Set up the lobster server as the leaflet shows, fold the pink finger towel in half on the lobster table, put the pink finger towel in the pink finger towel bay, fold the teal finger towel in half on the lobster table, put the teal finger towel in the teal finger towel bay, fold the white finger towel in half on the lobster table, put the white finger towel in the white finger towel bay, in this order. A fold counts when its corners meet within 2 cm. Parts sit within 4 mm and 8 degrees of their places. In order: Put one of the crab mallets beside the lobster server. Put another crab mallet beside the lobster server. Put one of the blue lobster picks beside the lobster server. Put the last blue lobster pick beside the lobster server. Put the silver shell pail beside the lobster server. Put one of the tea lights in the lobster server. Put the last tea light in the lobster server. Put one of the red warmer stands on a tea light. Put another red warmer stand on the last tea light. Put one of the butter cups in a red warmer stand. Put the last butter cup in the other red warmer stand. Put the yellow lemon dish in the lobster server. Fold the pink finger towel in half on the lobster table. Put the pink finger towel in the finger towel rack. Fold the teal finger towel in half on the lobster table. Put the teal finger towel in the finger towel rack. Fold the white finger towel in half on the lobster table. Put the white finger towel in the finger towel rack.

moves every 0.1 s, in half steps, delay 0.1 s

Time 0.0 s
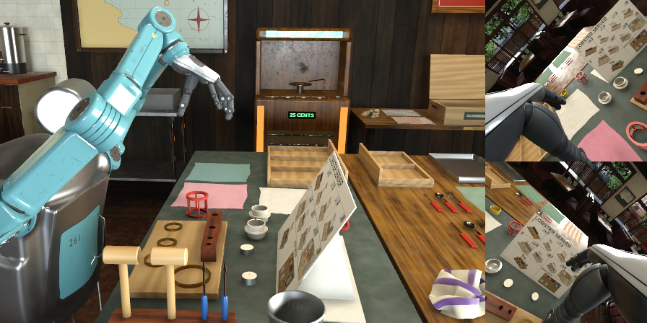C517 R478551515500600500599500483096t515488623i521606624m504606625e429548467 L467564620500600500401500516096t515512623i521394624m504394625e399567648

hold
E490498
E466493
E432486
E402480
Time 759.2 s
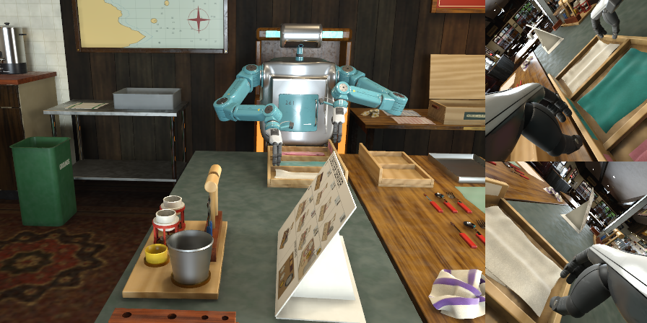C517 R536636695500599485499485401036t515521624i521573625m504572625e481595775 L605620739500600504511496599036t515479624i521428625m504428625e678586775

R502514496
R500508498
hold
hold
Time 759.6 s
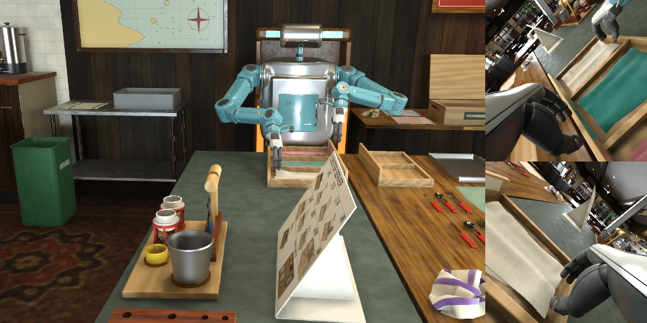C517 R536639694500599485499485401036t515521624i521573625m504572625e482596775 L605620739500600504511496599036t515479624i521428625m504428625e678586775

hold
R500504500
R500508502
R500512502
R500512502
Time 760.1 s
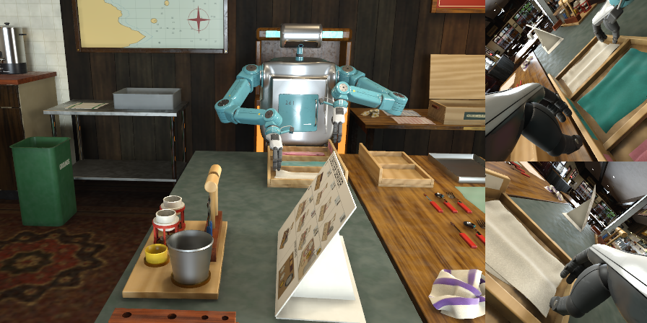C517 R536640694500599485499485401036t515521624i521573625m504572625e482596775 L605620739500600504511496599036t515479624i521428625m504428625e678586775

R500512502
R504510500
R508508498
R510506497
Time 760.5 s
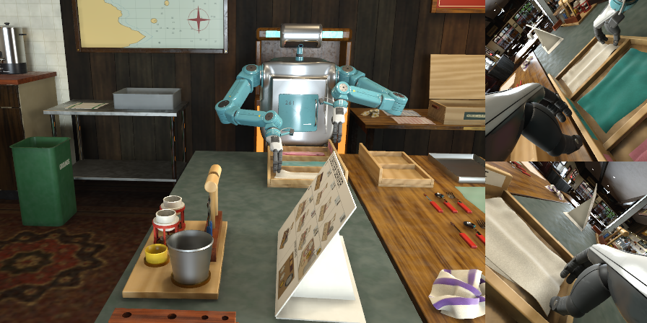C517 R537642694500599485499485401036t515521624i521573625m504572625e483597775 L605620739500600504511496599036t515479624i521428625m504428625e678586775

R512504497
R512504497
R510504495
R510504495
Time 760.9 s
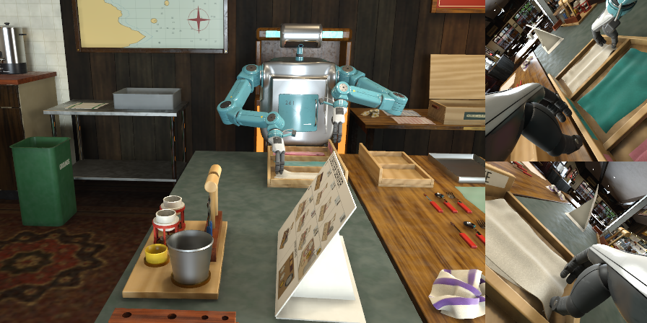C517 R540643694500599485499485401036t515521624i521573625m504572625e485598775 L605620739500600504511496599036t515479624i521428625m504428625e678586775

R510506497
R508506498
hold
hold
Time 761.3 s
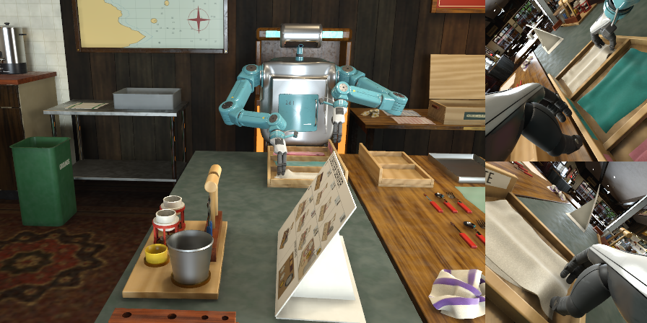C517 R541644693500599485500485401036t514522624i521573625m504572625e486598774 L605620740500600504511496599036t515479624i521428625m504428625e678586775

hold
R500504500 L500500500
hold
R500506500
hold
R500506498t501499501
R500506494
R499504490t502500501
R499506490
